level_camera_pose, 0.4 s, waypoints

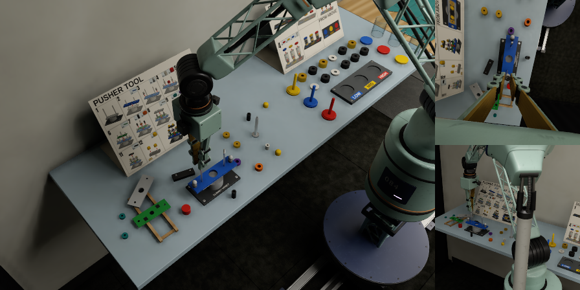R -57 1017 789, 1 100 0, 67 0 -75, 14. Base. Camera 1197, 0 77 64, 100 0 0
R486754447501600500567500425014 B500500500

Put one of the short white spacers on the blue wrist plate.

R485757447500600500567500425000
